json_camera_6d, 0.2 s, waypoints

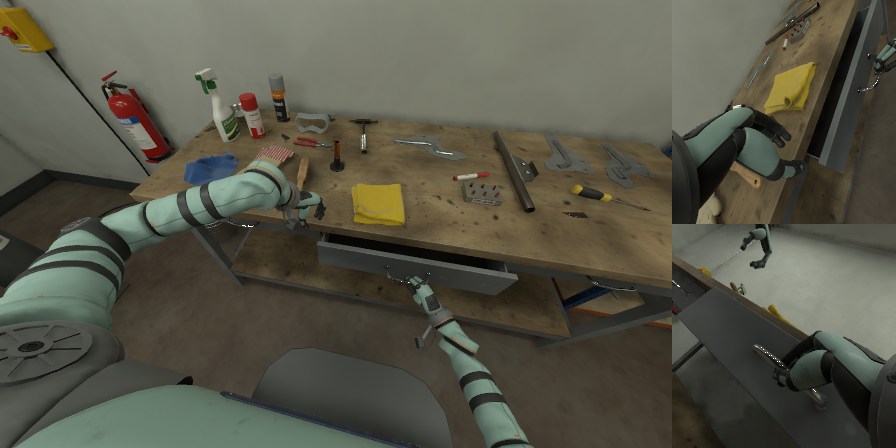R 221 181 697, -34 -22 91, -18 -94 -30, 0, tips 13 40 102, 16 48 103, 4 34 101. L -62 -10 593, 1 63 78, -67 58 -46, 30, tips 13 -18 104, 18 -61 105, 3 -61 105. Base. Head 12 48. Camera 702, -1 -63 -78
{"right": {"position": [0.221, 0.181, 0.697], "rotation": [-0.923, 0.269, -0.275, -0.185, -0.937, -0.297], "gripper": 0.000, "thumb": [0.013, 0.040, 0.102], "index": [0.016, 0.048, 0.103], "middle": [0.004, 0.034, 0.101]}, "left": {"position": [-0.062, -0.010, 0.593], "rotation": [0.739, 0.519, -0.429, -0.674, 0.580, -0.458], "gripper": 0.030, "thumb": [0.013, -0.018, 0.104], "index": [0.018, -0.061, 0.105], "middle": [0.003, -0.061, 0.105]}, "base": [0.000, 0.000, 0.000], "head": [0.211, 0.839]}

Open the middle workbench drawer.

{"right": {"position": [0.215, 0.200, 0.677], "rotation": [-0.919, 0.262, -0.293, -0.182, -0.945, -0.273], "gripper": 0.000, "thumb": [0.016, 0.068, 0.084], "index": [0.017, 0.029, 0.094], "middle": [0.005, 0.028, 0.097]}, "left": {"position": [-0.062, -0.009, 0.592], "rotation": [0.739, 0.520, -0.428, -0.674, 0.580, -0.458], "gripper": 0.031, "thumb": [0.013, -0.018, 0.104], "index": [0.018, -0.061, 0.105], "middle": [0.004, -0.061, 0.105]}, "base": [0.000, 0.000, 0.000], "head": [0.213, 0.838]}
